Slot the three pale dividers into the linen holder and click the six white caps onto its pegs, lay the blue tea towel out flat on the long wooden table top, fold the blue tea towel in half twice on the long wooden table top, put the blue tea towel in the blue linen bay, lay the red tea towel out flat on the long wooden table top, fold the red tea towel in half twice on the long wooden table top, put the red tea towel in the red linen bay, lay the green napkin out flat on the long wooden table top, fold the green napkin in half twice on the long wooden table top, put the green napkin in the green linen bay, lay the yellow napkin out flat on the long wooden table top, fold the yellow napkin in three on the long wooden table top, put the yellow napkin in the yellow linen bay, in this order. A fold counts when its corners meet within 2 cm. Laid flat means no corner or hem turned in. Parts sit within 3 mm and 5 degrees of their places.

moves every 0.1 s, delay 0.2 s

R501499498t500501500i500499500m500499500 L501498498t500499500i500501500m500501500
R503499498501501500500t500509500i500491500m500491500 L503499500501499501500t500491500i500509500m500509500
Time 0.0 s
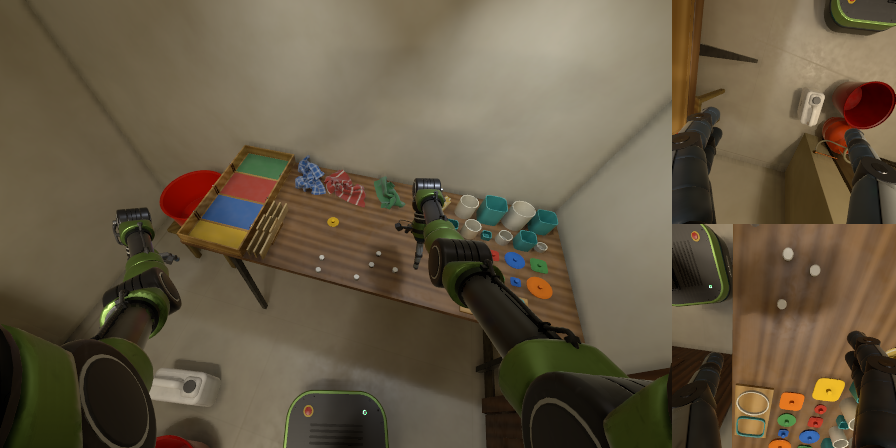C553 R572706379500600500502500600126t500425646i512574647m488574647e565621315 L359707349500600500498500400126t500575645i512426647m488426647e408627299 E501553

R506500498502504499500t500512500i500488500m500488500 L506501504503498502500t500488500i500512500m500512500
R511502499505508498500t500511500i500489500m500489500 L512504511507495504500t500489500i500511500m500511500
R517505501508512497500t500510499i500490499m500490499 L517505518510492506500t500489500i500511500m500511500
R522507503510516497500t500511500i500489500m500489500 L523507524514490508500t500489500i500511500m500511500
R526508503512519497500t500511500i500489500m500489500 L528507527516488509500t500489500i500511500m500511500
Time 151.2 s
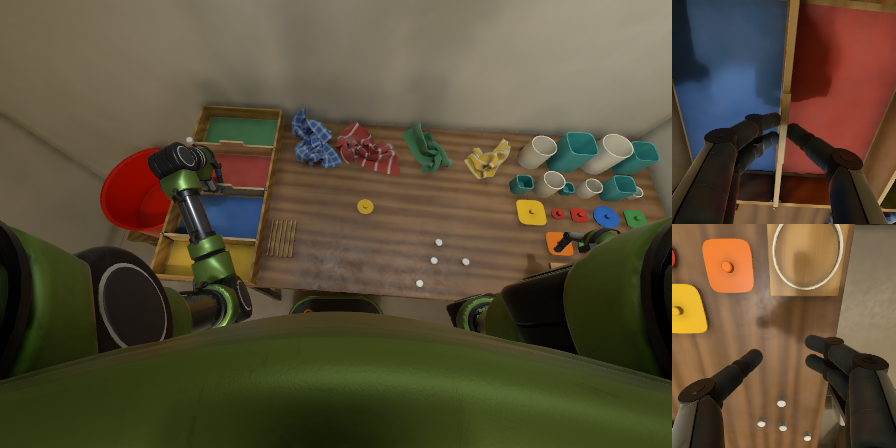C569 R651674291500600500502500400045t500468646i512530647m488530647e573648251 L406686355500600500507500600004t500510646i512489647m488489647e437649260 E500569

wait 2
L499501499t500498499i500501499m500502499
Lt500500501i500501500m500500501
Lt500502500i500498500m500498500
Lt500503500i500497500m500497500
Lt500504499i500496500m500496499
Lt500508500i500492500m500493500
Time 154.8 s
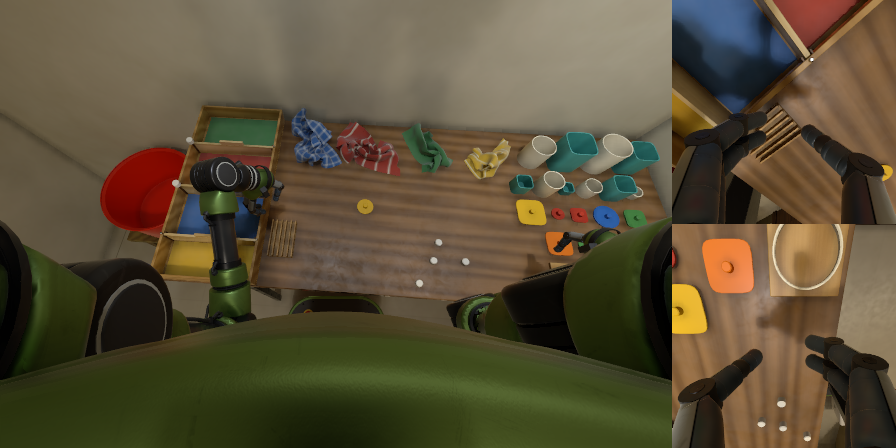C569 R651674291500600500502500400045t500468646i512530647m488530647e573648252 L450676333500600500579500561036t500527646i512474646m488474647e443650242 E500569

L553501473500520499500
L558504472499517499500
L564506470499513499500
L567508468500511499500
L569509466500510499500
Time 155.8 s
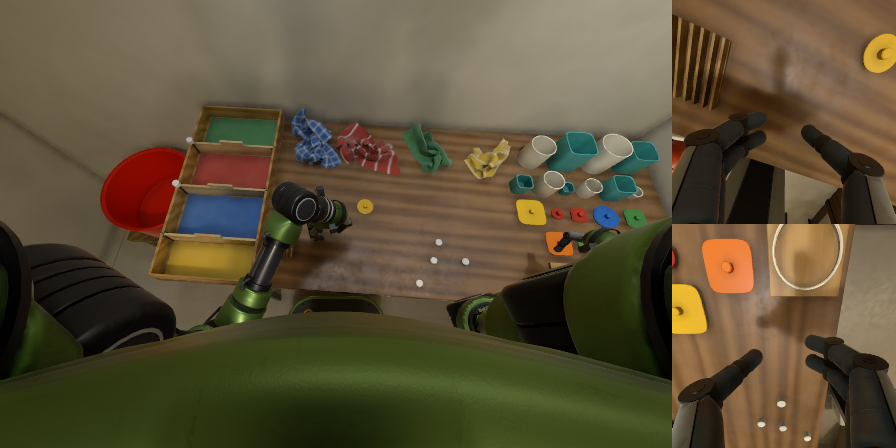C569 R651674291500600500502500400045t500468646i512530647m488530647e573648252 L497679312499600500597501522036t500527646i512474646m488474647e438650237 E500569

L569510465500509498500
L569509466499509498500
L568509466499509498500
L568509466499509499500
L568510466500509499500
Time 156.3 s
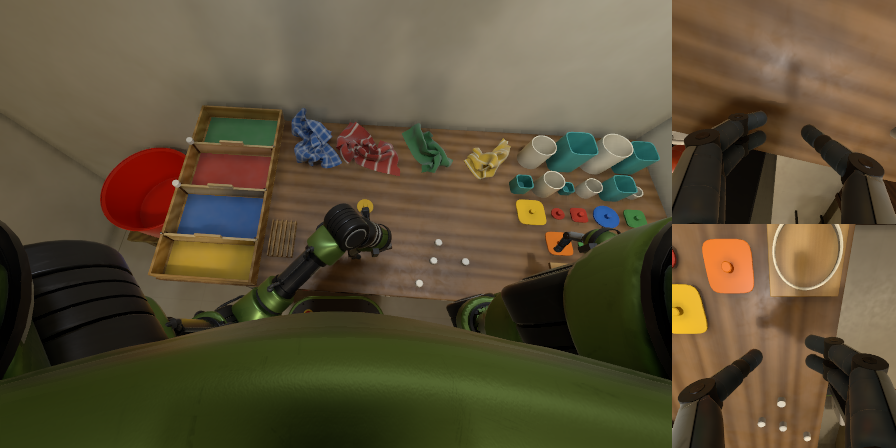C569 R651674291500600500502500400045t500468646i512530647m488530647e573648252 L523684298499600501600501510036t500527646i512474646m488474647e441650245 E500569

L568511468500509499500
L564516470500508499500
L558521475500507499500
L544528480
L530531486
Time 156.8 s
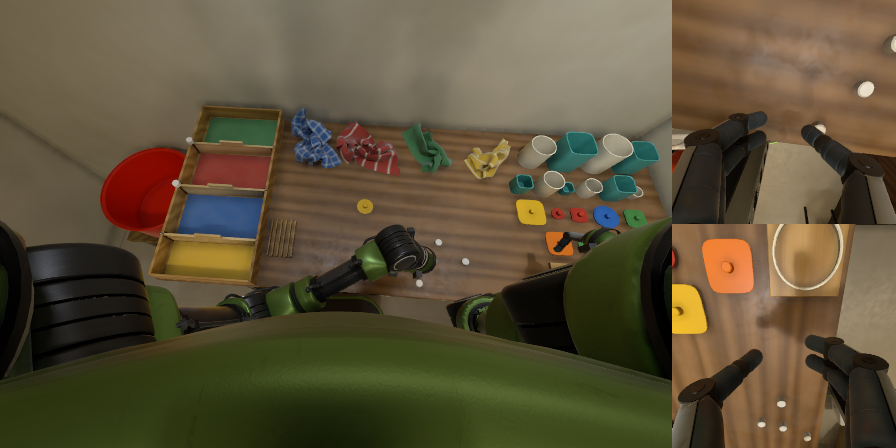C569 R651674291500600500502500400045t500468646i512530647m488530647e573648252 L549688286499600500600501497036t500527646i512474646m488474647e455650252 E500569

L517529492500501499500
L508524496
L502517498
L500512499
hold
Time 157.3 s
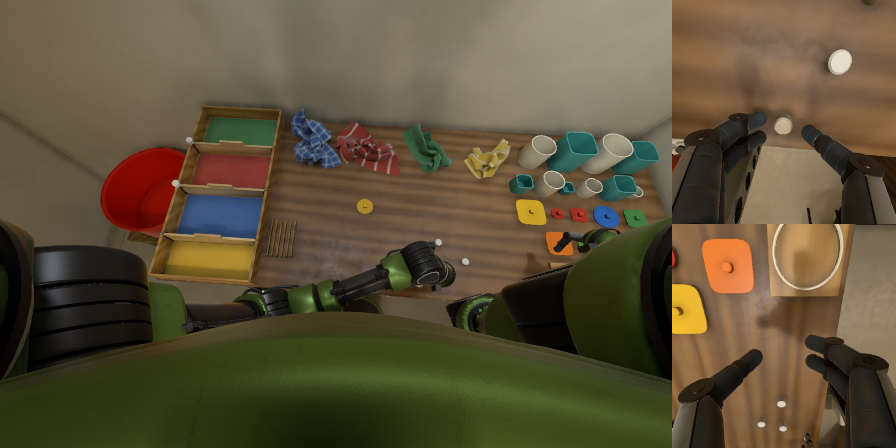C569 R650674291500600500502500400045t500468646i512530647m488530647e572648252 L561699280499600500600501493036t500527646i512474646m488474647e463648253 E500569

hold
hold
hold
Lt500494500i500505500m500505500
hold
Lm500505500
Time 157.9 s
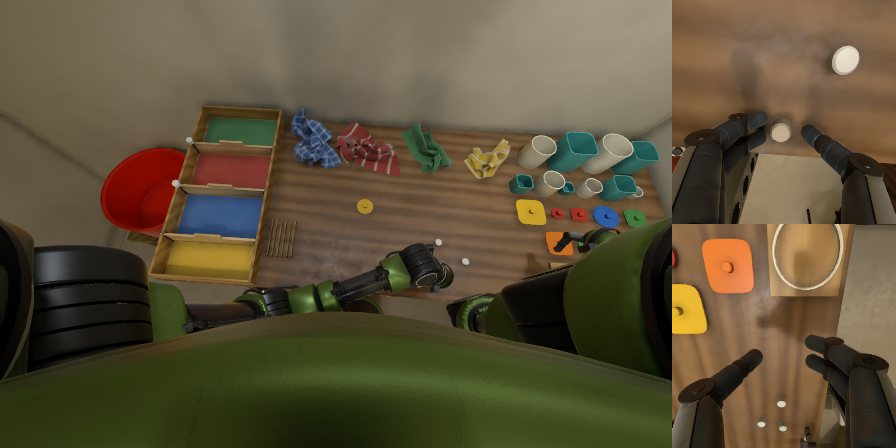C569 R651674291500600500502500400045t500468646i512530647m488530647e573648252 L562702280500600500600500493036t500527646i512474646m488474647e463648253 E500569

Lt500494500i500505500m500505500
Lt500494500i500505500m500505500
Lt500494500i500505500m500505500
Lt500494500i500505500m500505500
Lt500494500i500505500m500505500
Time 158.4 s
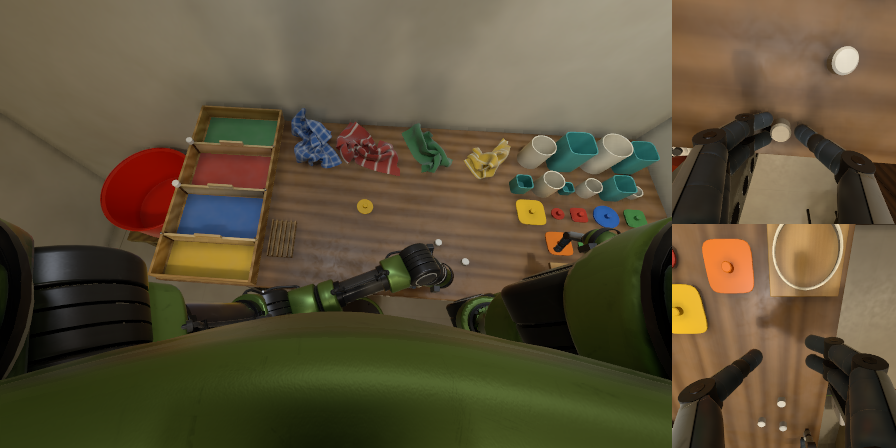C569 R651674291500600500502500400045t500468646i512530647m488530647e573648252 L562702280500600500600500493020t500519646i512481646m488481647e463648253 E500569

Lt500500499i500505500m500500499
Lt500497499i500501500m500503499
Lt500493497i500503498m500505498
Lt500490497i500504498m500507498
Lt500492497m500506498
